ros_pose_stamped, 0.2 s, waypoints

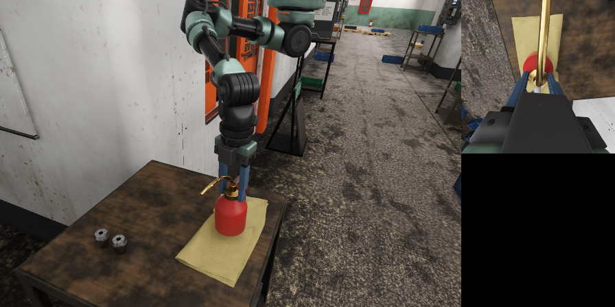R 490 -11 1019, 0 0 -100, -21 -98 0, 39. Camera 958 143 1412, -81 -28 -51, -36 93 5
pose: {position: {x: 0.4905, y: -0.0115, z: 1.0187}, orientation: {x: 0.994, y: -0.105, z: -0.002, w: 0.001}}
gripper: {position: 0.0393}

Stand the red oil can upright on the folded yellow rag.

pose: {position: {x: 0.4901, y: -0.0106, z: 1.0167}, orientation: {x: 0.995, y: -0.105, z: -0.002, w: 0.000}}
gripper: {position: 0.0000}
